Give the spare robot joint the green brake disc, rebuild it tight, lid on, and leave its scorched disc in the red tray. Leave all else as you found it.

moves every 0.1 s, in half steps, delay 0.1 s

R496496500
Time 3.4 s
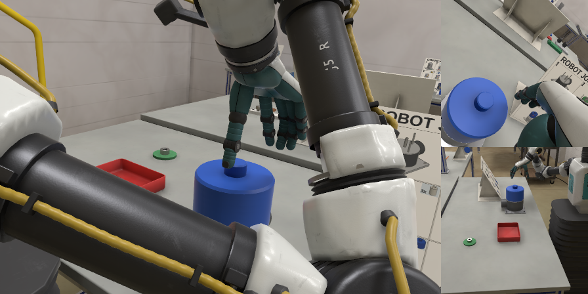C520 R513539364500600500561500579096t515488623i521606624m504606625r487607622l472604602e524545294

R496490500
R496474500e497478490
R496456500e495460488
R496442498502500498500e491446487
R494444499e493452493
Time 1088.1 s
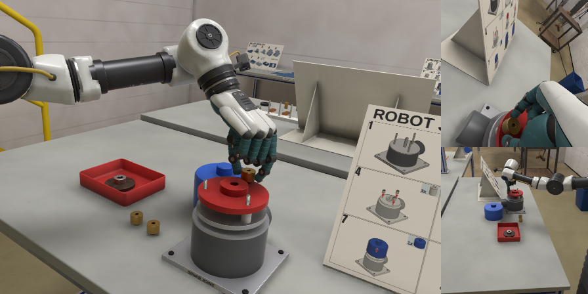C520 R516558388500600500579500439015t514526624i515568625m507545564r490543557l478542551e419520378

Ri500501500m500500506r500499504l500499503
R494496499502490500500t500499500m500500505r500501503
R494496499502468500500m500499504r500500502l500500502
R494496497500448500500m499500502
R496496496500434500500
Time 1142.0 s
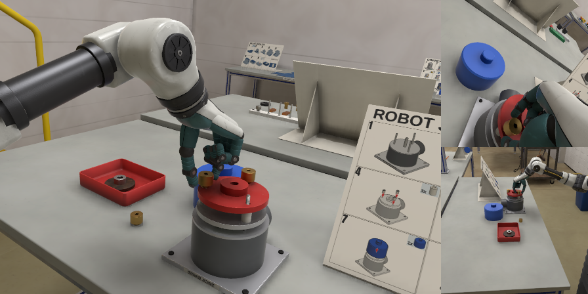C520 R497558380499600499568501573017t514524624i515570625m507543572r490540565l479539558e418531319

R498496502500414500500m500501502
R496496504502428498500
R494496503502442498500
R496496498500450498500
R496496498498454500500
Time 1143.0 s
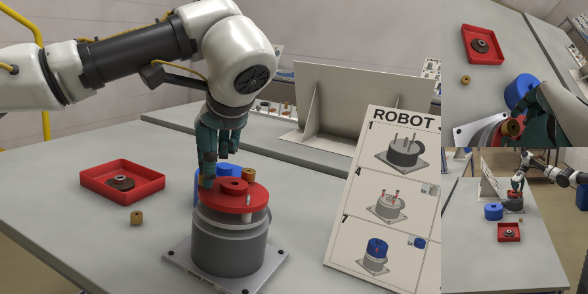C520 R497558380500600499486501599018t514524624i515570625m507544574r490541566l479539559e426518348

hold
hold
R494496499t501504500i500496500
hold
Ri500496500
Rt500498500
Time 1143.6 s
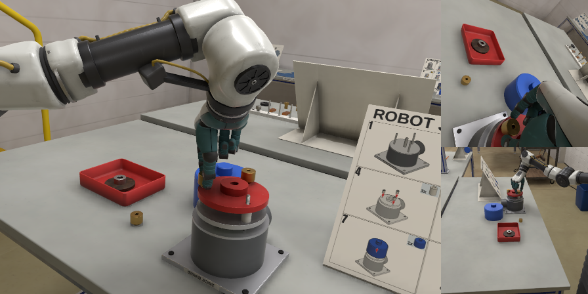C520 R497558380499600500486500599014t515526624i515567625m507544574r490541566l479539559e427518348

Rt500502499i500497499m500500499
Rt501509498i501491498m500500497r500500497l500500498
Rt501514497i502487496l501500497
Rm500500497r500500497
Rm500500497r500500497l501501497
Rm500500497
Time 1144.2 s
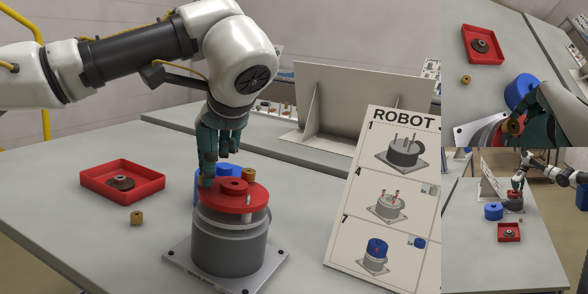C520 R497558380499600500486500599010t515529624i516563625m507544571r490541563l479539557e427518348

Rm500500497r500500497l500500498
Ri501489497m500500497r500501497l500500498
R494496499500506498500
R494496499500522498500t501512497m500500497r500501497l500501498
R494496499500536498500
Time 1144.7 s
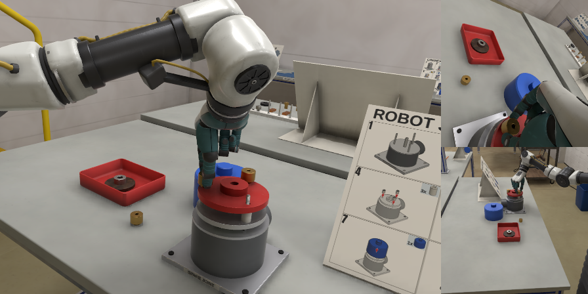C520 R497558380500600499487501599010t515529624i515563625m507544567r490541559l479540553e426519347

R494496499500544500500t501513497i502488497m500500497r500501498l500501498
R496496498502548500500
R496496498500562500500
R496496498500576500500
R496496498500586500500
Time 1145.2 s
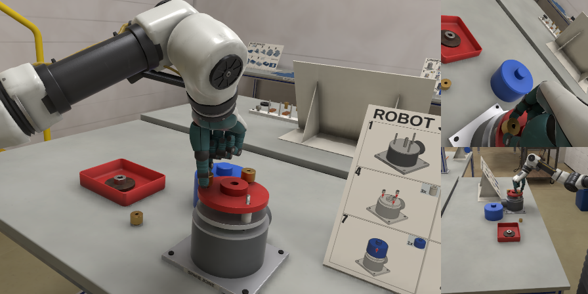C520 R497558380500600499526501597009t514530624i516563625m507544563r490542556l479541551e422529330

R496496498502588500500t504512497i501487496m500501500r500501499l500501500
R496496498502580500500
R496496498502550498500
hold
R496496498
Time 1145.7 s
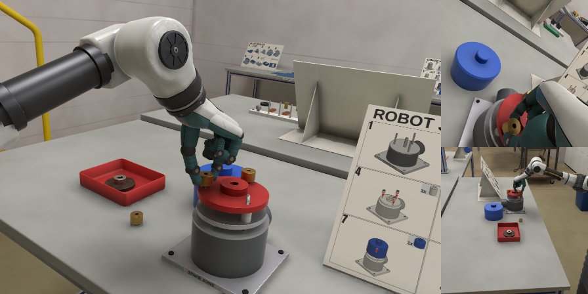C520 R497558380500600500579500562009t514531624i515564625m507545563r490543556l478542551e417532317

hold
Rt504510497i502488496
Rt502504499i501494499
Rt500499500i500501500
Rt500497500i500502500
Rt500495500i500504500
Ri500503500
